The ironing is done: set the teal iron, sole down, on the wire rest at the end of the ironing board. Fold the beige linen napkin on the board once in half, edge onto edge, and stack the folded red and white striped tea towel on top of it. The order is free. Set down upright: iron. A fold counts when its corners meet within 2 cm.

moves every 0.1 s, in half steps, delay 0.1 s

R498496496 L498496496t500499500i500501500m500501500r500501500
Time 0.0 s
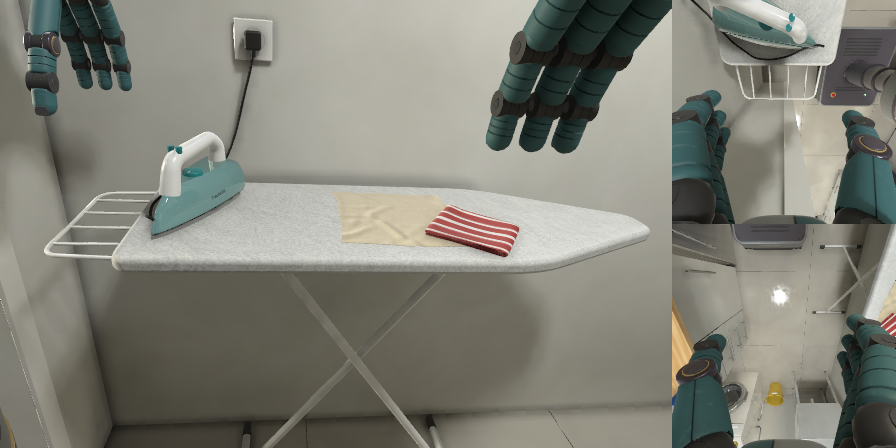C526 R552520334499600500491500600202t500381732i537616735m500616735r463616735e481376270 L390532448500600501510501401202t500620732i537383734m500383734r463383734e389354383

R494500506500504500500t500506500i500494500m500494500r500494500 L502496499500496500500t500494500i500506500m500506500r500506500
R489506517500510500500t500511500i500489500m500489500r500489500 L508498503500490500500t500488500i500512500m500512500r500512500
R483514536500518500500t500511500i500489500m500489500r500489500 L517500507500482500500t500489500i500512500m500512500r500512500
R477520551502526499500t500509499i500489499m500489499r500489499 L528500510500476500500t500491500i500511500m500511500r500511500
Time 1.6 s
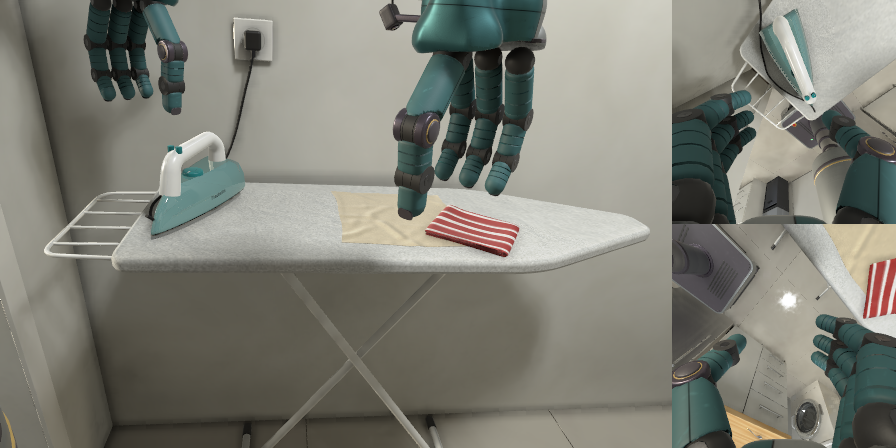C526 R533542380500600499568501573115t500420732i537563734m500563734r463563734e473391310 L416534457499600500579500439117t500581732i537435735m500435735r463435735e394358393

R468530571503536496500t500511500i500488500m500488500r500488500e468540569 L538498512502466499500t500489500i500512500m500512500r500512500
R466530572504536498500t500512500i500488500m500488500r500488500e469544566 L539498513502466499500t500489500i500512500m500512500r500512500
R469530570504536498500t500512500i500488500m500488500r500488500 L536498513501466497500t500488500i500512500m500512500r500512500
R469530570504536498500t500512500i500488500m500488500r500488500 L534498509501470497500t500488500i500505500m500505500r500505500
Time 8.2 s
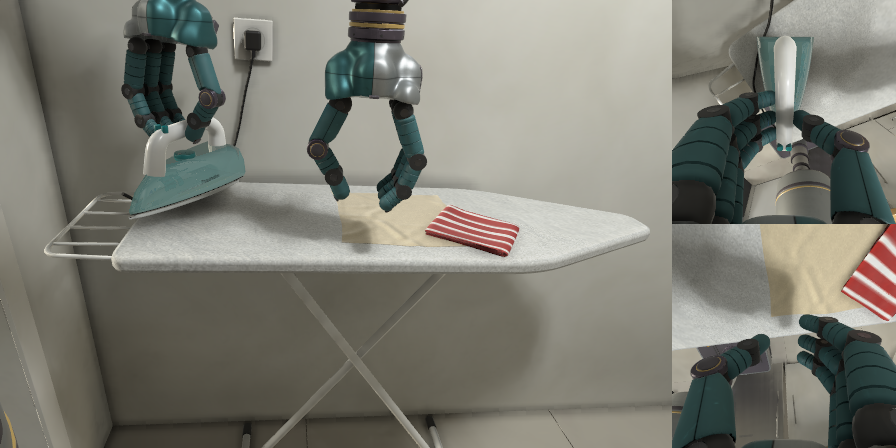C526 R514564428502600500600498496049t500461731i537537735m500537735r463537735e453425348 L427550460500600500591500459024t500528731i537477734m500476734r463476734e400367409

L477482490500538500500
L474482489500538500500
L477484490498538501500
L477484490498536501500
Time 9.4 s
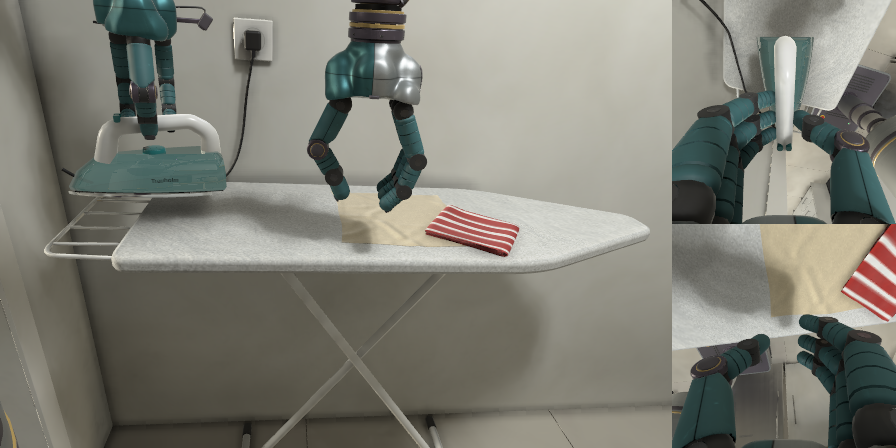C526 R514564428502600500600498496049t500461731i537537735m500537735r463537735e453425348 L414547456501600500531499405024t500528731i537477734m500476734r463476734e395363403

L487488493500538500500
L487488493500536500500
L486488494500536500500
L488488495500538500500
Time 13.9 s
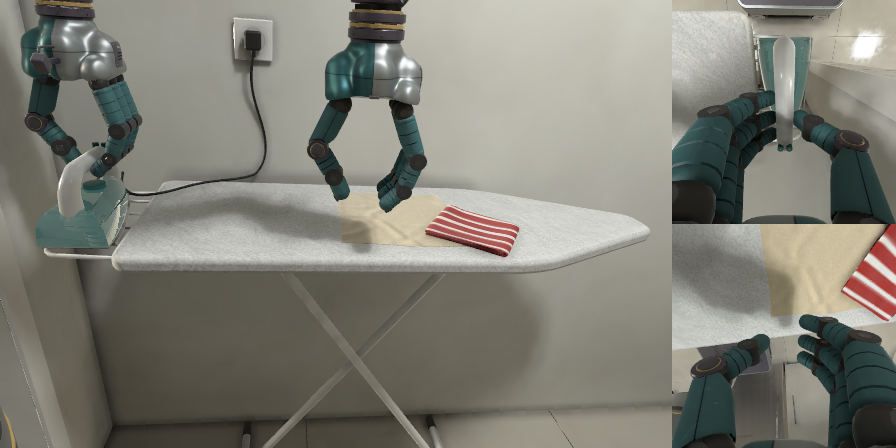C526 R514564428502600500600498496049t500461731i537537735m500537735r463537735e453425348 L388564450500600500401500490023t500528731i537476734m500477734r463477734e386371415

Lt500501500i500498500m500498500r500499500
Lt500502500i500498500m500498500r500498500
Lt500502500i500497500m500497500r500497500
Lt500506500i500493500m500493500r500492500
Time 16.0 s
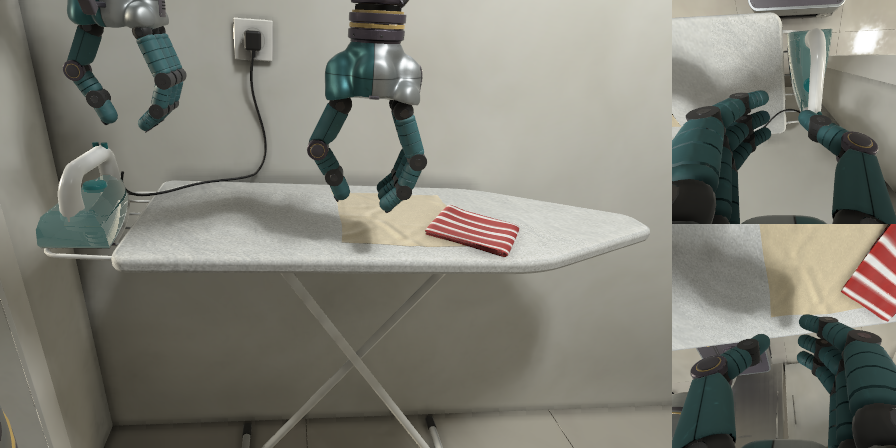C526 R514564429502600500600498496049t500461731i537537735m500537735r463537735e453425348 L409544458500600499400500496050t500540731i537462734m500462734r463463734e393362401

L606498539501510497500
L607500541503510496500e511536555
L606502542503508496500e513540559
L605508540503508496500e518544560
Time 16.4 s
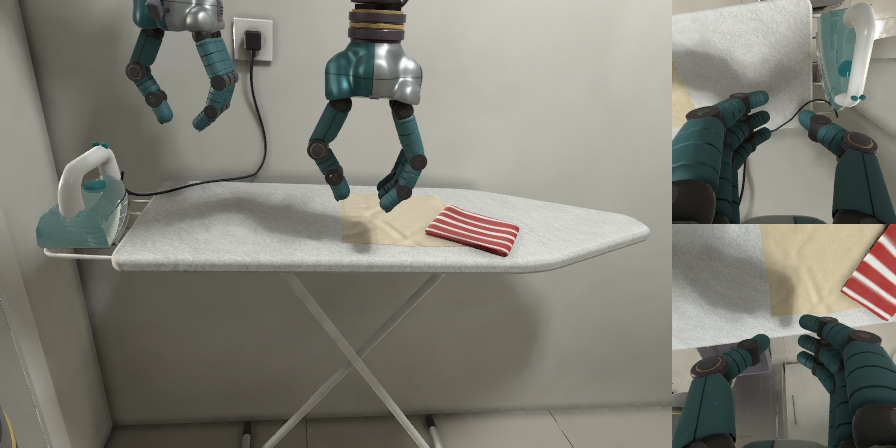C526 R514564428502600500600498496049t500461731i537537735m500537735r463537735e453425348 L432544467500600499400500503050t500540731i537462734m500462734r463463734e396368410

L606512539503510496500
L604518538503510496500
L602522539503508496500
L602526539503508496500
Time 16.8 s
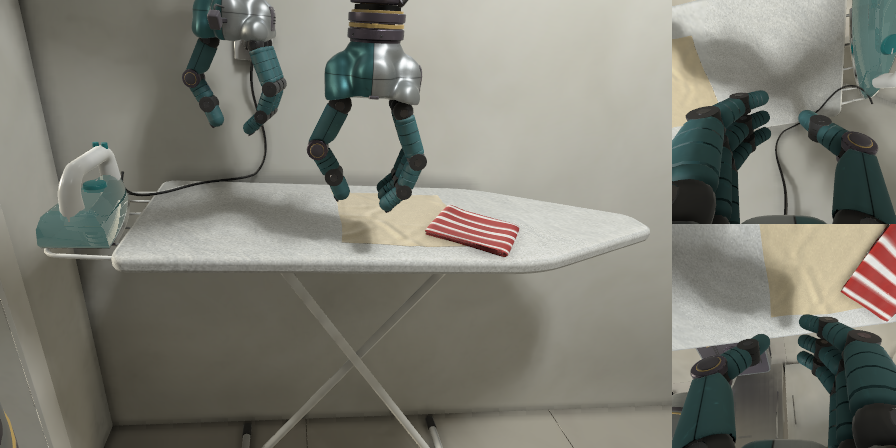C526 R514564428502600500600498496049t500461731i537537735m500537735r463537735e453424348 L454547475500600498400500509050t500540731i537462734m500462734r463463734e401377422

L602528539503508496500
L601530537504508495500
L599530538504510495500e548572552
L599530538504510495500e551576550
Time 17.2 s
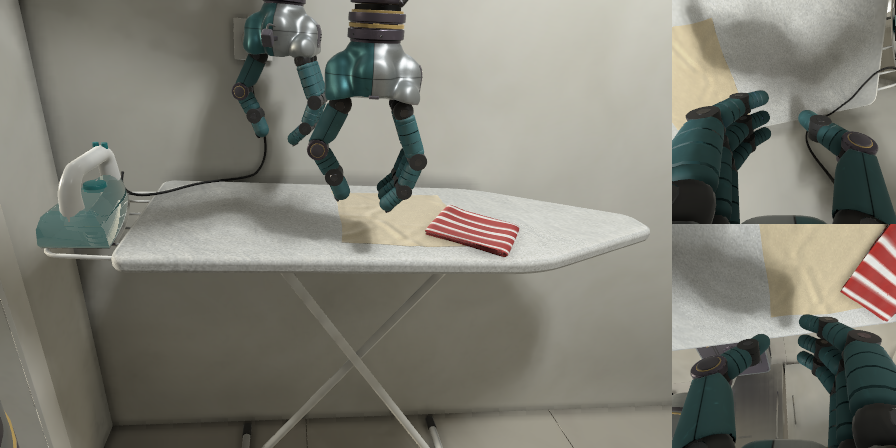C526 R514564428502600500600498496049t500461731i537537735m500537735r463537735e453424348 L475553483500600497401500514050t500540731i537462734m500462734r463463734e411389434

L600530540505508497500e557578544
L602530539505508497500
L599530538504508495500
L593528535504508495500
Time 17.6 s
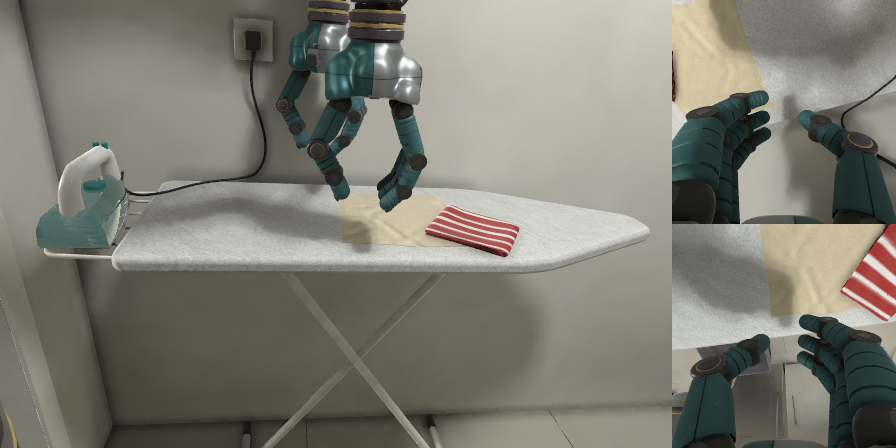C526 R514564428502600500600498496049t500461731i537537735m500537735r463537735e453424348 L497560492500600498402500521050t500540731i537462734m500462734r463463734e423405443

L580526532504508495500
L562518524
L541510517505504497500
L518502509
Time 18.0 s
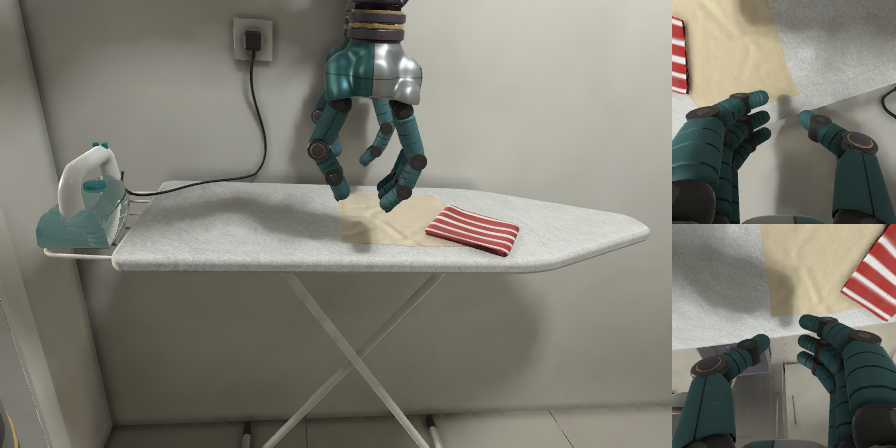C526 R514564428502600500600498496049t500461731i537537735m500537735r463537735e453424348 L514566498500600497403501526050t500540731i537462734m500462734r463463734e435419447

hold
hold
hold
L496494497
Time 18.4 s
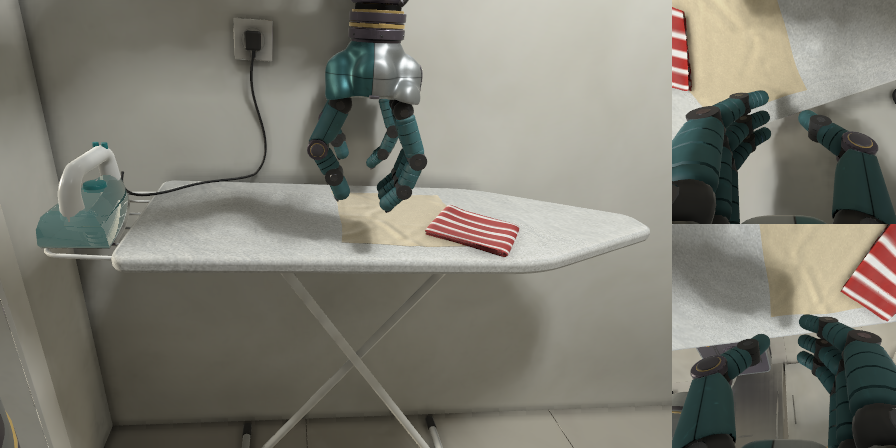C526 R514564428502600500600498496049t500461731i537537735m500537735r463537735e453424348 L517567500501600499404501527050t500540731i537462734m500462734r463463734e437421447

hold
hold
L497494499
hold
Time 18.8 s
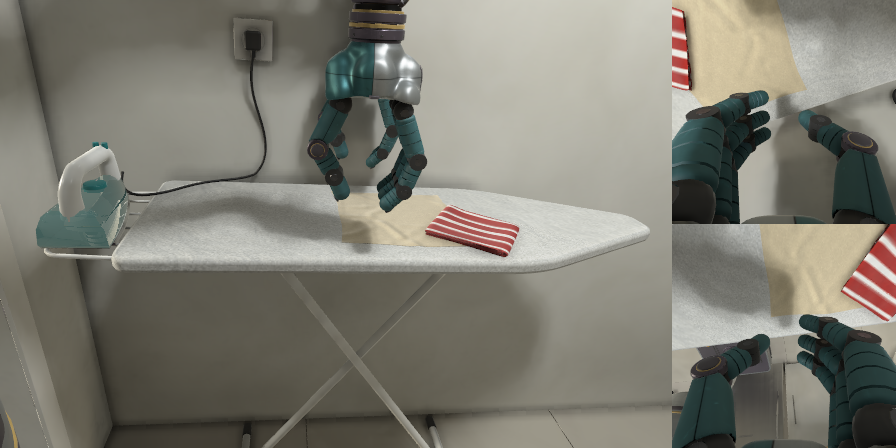C526 R514564428502600500600498496049t500461731i537537735m500537735r463537735e453424348 L517567500501600499404501527050t500540731i537462734m500462734r463463734e436420447

hold
hold
R503508505 L499508489
R508524516 L499522480
R513542525 L501538472502500499500
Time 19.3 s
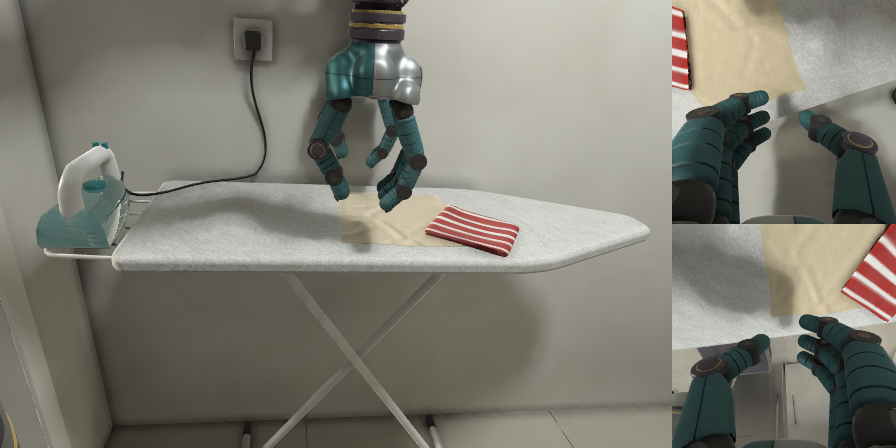C526 R514564429502600500600498496049t500461731i537537735m500537735r463537735e453425348 L517567500501600499404502527050t500540731i537462734m500462734r463463734e436420447

R517548532502498499500 L500542470
R514548531503498501500 L499540473
R512546527 L498536479
R508540519 L499528485
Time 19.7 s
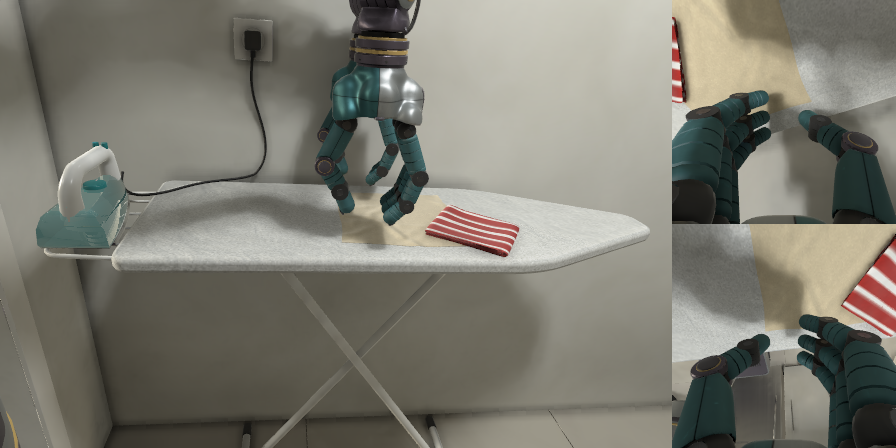C526 R517574435501600499600499497049t500461731i537537735m500537735r463537735e458441351 L517576494502600500404502526050t500540731i537462734m500462734r463463734e438422447

R503532510 L499526489
R499526503 L497522495e502534512
R497526499 L496522497e502534512
R496526497 L496520497
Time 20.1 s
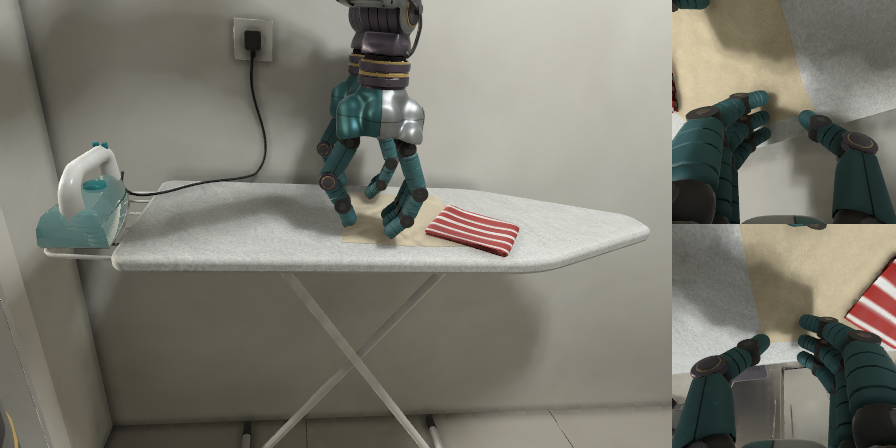C526 R519582438501600499600499497049t500461731i537537735m500537735r463537735e460452352 L517583493501600500404502527050t500540731i537462734m500462734r463463734e440426448

R498522496 L498520496
R498510496
L499510498t500501501
Rt500499501 Lt500497500i500502500m500501500r500501500
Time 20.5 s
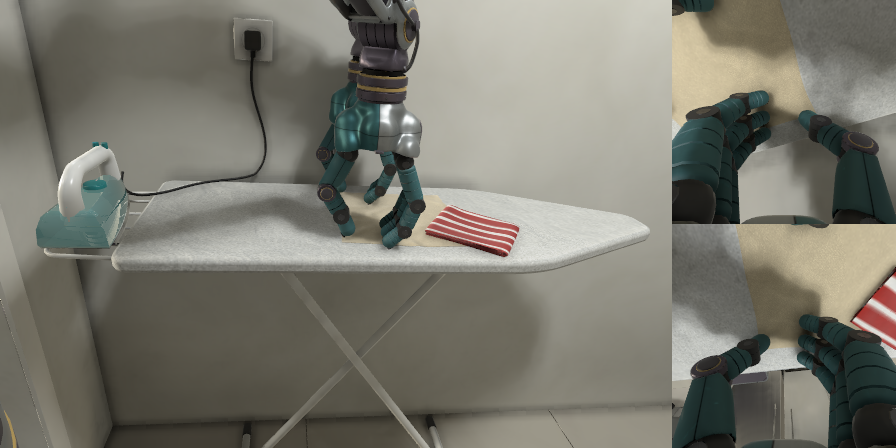C526 R519586438501600500600499497049t500461731i537537735m500537735r463537735e460455352 L517585493501600500404501527050t500541731i537463734m500462734r463463734e441428449

Rt500498501 Lt500494499i500503500m500503500r500503500
R496502497 L496508497t500491498i500505499m500504499r500504499
R486500494 L488506495t500492498
R472500490 L477500492t500495500r500502500
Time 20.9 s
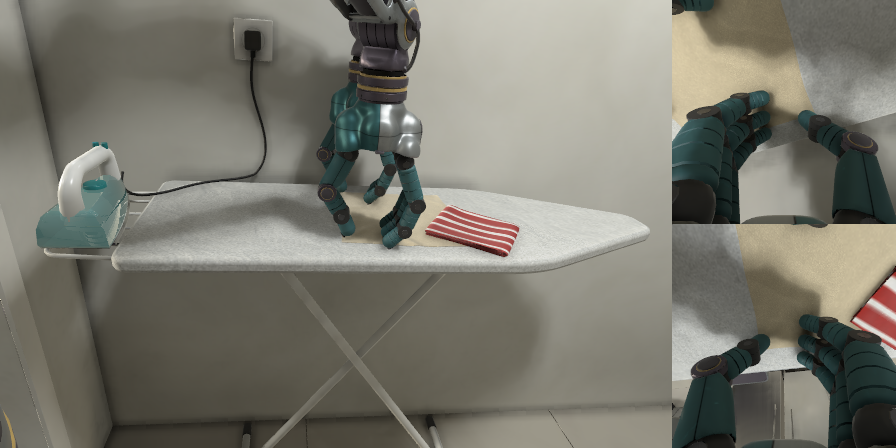C526 R519586438501600500600499497049t500461732i537537735m500537735r463537735e461455352 L517585493501600500404501526046t500538731i537464734m500464734r463465734e441429449

R459500487t500497501 L465498489t500499500i500502500m500501500
R456500485 L457498487t500502502m500501501
R455500483t500494502 L454498486i500500501
R456500485 L454498486t500504502
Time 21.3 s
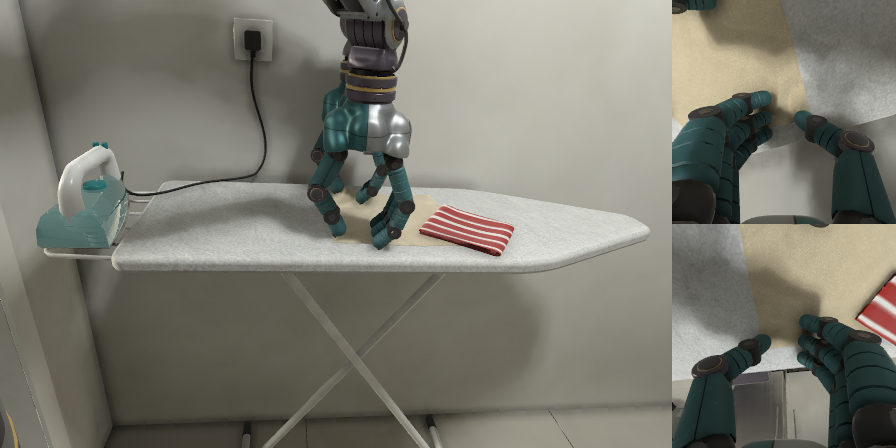C526 R513586437501600501600499497047t500463731i537537735m500537735r463537735e457447353 L512586491502600500404502527039t500532730i537467734m500466734r463466734e437425449

R456500485t500493502 L455500488
R456500485 L455500488i500501500m500501500
R456500485t500493502 L452500487r500500501
R456500485 L454500486
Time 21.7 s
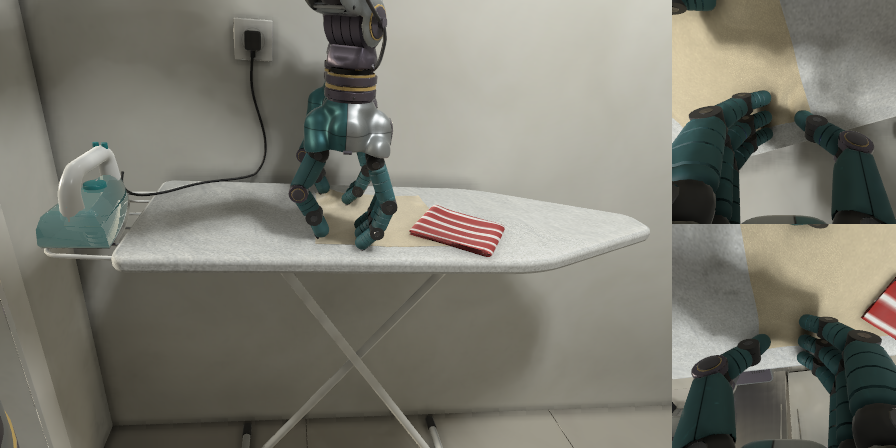C526 R505586435501600501600499497048t500461732i537537735m500537735r463537735e452440354 L504585489502600500404502527039t500533730i537466734m500466734r463467734e433420448

R454502486t500493501e469494510 L454500486
R454502486 L455500488r500501500
R454502486 L455500488
R459500486 L457498487
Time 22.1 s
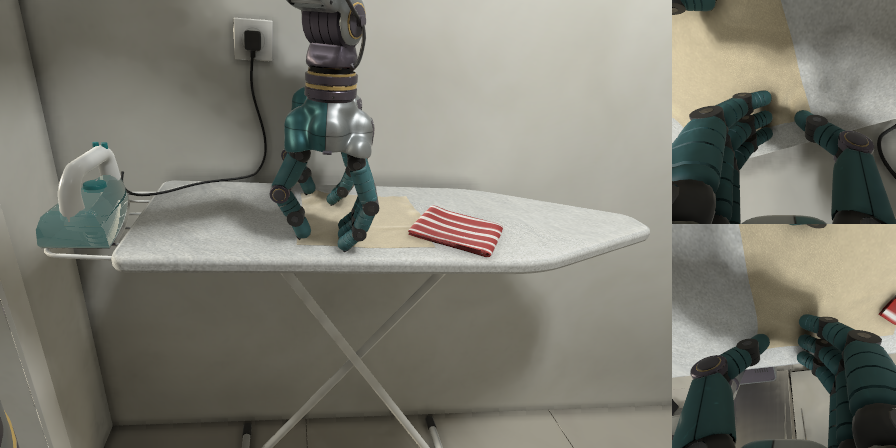C526 R497586433501600501600499497050t500459732i537537735m500537735r463537735e446435354 L496586487502600501404502527038t500533730i537467734m500467734r463466735e429416448

R467488488 L462490488
R477472490t500493501i500504500m500504500r500504500 L471478493
R495452491t500490500i500509500m500509500r500509500 L490456498t500507501i500495500m500495500r500495500e478486498
R516440487t500490500i500514500m500514500r500514500 L510438506t500515501i500485501m500485501r500485501
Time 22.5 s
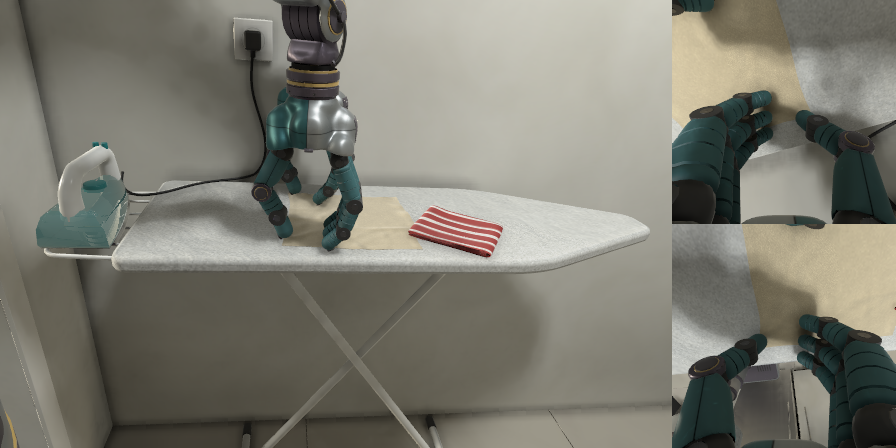C526 R491584431502600501600498497056t500454733i537538735m500538735r463538735e442429354 L489584485502600500404502527041t500536731i537467734m500467734r463467735e425412447

R543438479t500490499i500514500m500514500r500514500 L537438519t500520500i500479500m500479500r500479500
R566446470 L558446533t500517500i500483500m500483500
R576456469 L571458540
R573466471i500502500m500502500r500502500 L568466539
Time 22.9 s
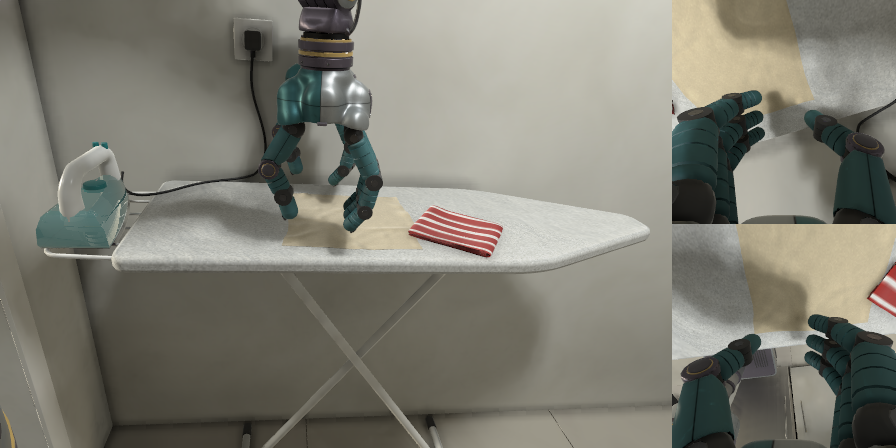C526 R498573427502600501600498497082t500443732i537553735m500553735r463553735e445422350 L495573489502600500404502527077t500553732i537448735m500448735r463448735e424409445

R553472476 L552474529
R534480482 L534480521r500499500
R512486489499500498500 L515488508
L504492500
